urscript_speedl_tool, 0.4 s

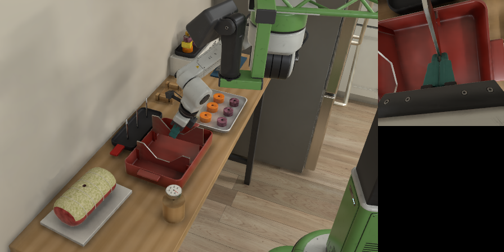R -35 956 1206, -36 92 16, 42 1 91, 5. Base. Camera 1903, 1 61 79, 100 -2 0

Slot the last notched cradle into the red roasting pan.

speedl(in_tool([-0.035, 0.000, 0.070, 0.00, 0.07, -0.02]), a=5)
rq_move(255)
set_base([0.000, 0.000, 0.000])
